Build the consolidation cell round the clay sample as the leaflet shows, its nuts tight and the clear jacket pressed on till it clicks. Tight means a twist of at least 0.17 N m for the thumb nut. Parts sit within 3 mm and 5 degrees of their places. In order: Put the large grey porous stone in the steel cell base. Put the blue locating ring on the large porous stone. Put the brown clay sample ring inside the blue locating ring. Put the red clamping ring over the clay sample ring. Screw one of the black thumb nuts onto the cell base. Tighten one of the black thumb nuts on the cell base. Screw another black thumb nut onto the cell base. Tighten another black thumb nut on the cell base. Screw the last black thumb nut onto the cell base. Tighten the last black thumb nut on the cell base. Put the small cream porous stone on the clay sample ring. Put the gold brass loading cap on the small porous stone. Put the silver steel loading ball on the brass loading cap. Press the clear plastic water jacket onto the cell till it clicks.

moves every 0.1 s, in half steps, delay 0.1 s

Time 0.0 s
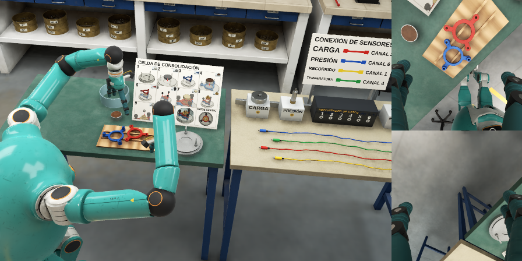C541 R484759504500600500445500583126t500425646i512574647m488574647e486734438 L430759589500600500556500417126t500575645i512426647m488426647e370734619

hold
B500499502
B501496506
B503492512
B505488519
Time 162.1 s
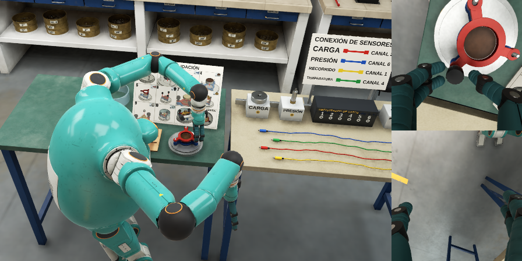C541 R539771460500600500458500591126t500425646i512574647m488574647e499703397 L515791576500600500478500597034t500526646i512476647m488475647e466734632

L499498498t500494500i500506500m500505500
L498496497
Li500506500m500505500
Lt500494500i500506500m500506500
Lt500494500i500506500m500506500
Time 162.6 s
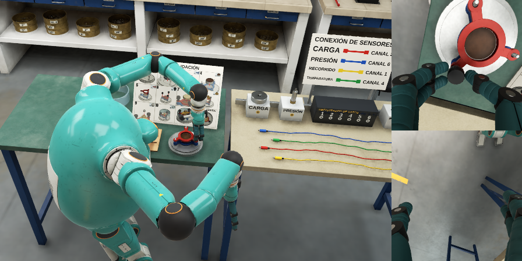C541 R539771460500600500458500591126t500425646i512574647m488574647e499703397 L515790576500600500478500598023t500520646i512481647m488480647e466733632

Lt500497500i500506500m500506500
Lt500500499i500502499m500506499
Lt500496498i500504498m500502499
Lt500492497i500506497m500503498
Lt500488497i500507498m500505498
L500500500500506500500t500489497i500507498
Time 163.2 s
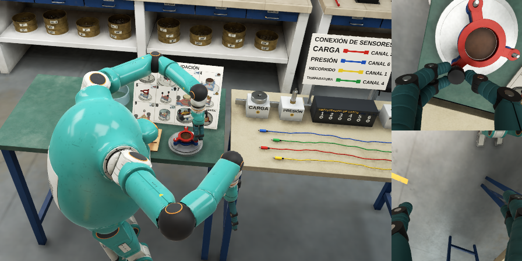C541 R539771460500600500458500591126t500425646i512574647m488574647e499703397 L515790576500600500478500598017t500519646i512484647m488484647e466733632

L500500500500536500500
L502502499500570500500i500508497
L502502499500584500500t500491497m500506498
L502502499500586500500
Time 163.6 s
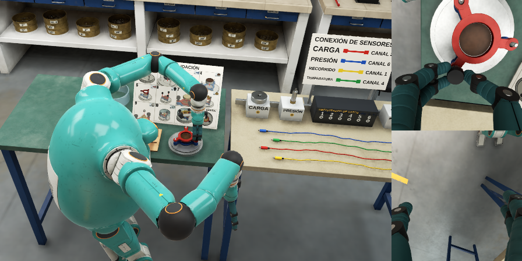C541 R539771460500600500458500591126t500425646i512574647m488574647e499703397 L515791576500600500505500600016t500517646i512484647m488484647e466733632

L502502499500588500500
L502502499500588500500
L502502499500588500500
L503502498500588500500
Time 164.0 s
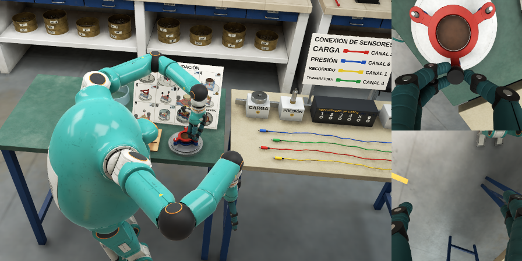C541 R538771460500600500458500591126t500425646i512574647m488574647e499703397 L515791576500600500565500576016t500517646i512484647m488484646e466733632

L503500498500588500500
L502500499500588500500
L502502499500588500500
L500502500500584500500
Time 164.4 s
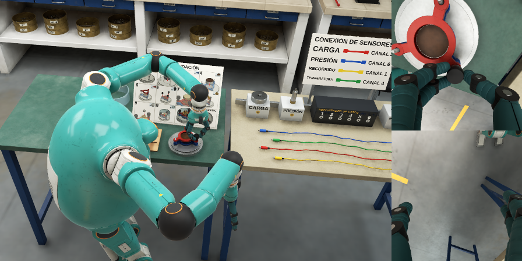C541 R538771460500600500458500591126t500425646i512574647m488574647e499703398 L516791575500600500598500521016t500517646i512482647m488485646e467732632

L501502502500564500500
L502500503500542500500i500512497m500502500
L501500502500498500500
hold
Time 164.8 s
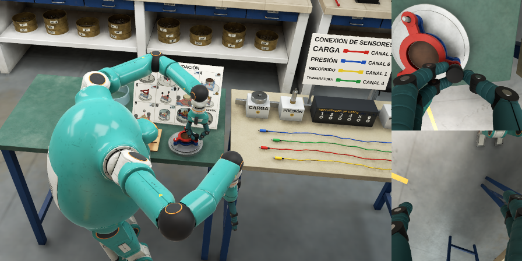C541 R538771460500600500458500591126t500425646i512574647m488574647e499703397 L515791574499600499596501472015t500516646i512481648m488487646e467732631

hold
Li500511497
hold
Lt500493497i500510497m500501499
Lt500497499i500505499m500501500
L500500507t500501500i500499500m500499500
Lt500502500i500498500m500498500
Lt500503500i500497500m500497500
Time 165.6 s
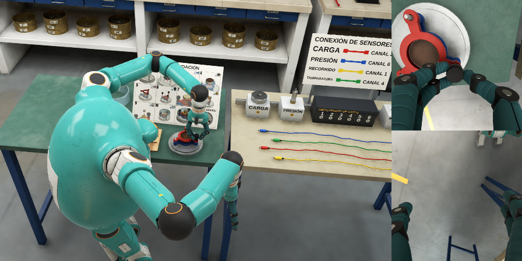C541 R538771460500600500458500591126t500425646i512574647m488574647e499703397 L515791574499600499598501479016t500517646i512481648m488486646e467732631

Lt500504500i500496500m500496500
Lt500504499i500497499m500494500
Lt500503500i500499499m500494500
Li500501499
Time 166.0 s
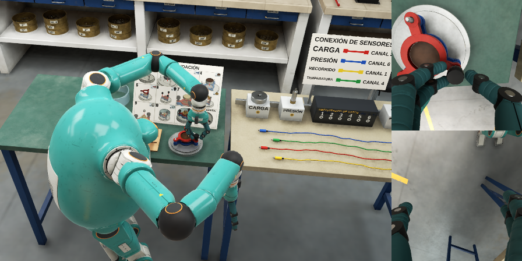C541 R539771460500600500458500591126t500425646i512574647m488574647e499703398 L515791575499600500598501479025t500521646i512477648m488482647e466732632

Lm500498500
Lt500494500i500506500m500505500
Lm500505500
Lt500494500i500506500
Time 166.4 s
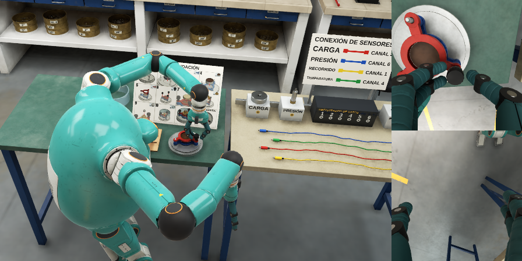C541 R539771460500600500458500591126t500425646i512574647m488574647e499703397 L516791575499600500598501480026t500522646i512478647m488479647e466732632

Lt500494500i500506500m500505500
Lt500499499i500502499m500505500
Lt500490496i500508497m500507498
L500502500t500481491i500515494m500513495
Lt500473486i500520491m500519491
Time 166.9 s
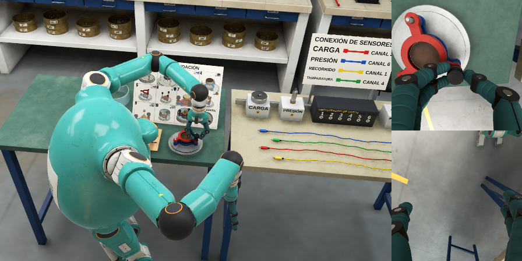C541 R539771460500600500458500591126t500425646i512574647m488574647e499703397 L515791575499600500598501480017t500518646i512483647m488483647e466732632

Lm500518492
Li500520492m500518492
Lm500518492
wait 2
L500498500500504500500
L500498500500508500500
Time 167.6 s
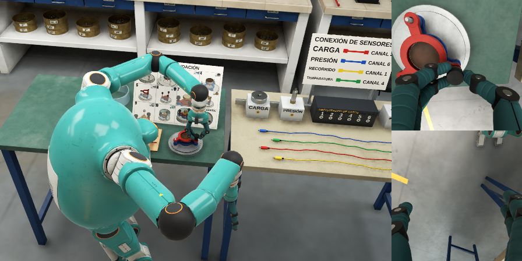C541 R539771460500600500458500591126t500425646i512574647m488574647e499703397 L516791575499600500598501479014t500516645i512484646m488484646e466732632

L500500500500510500500
L500500500500510500500
L500500500500510500500
L498498501500510500500
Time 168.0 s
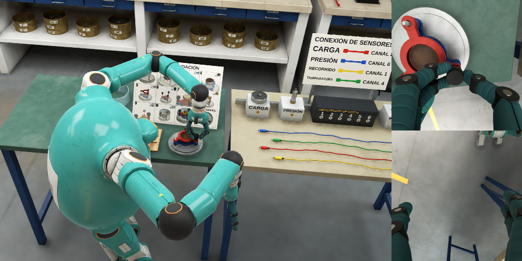C541 R539771460500600500458500591126t500425646i512574647m488574647e499703397 L516791575499600500596501473014t500516645i512484647m488484646e467732631

L498500501500510500500
L498500501500508500500
L498500501499506498500
L498500501499506498500
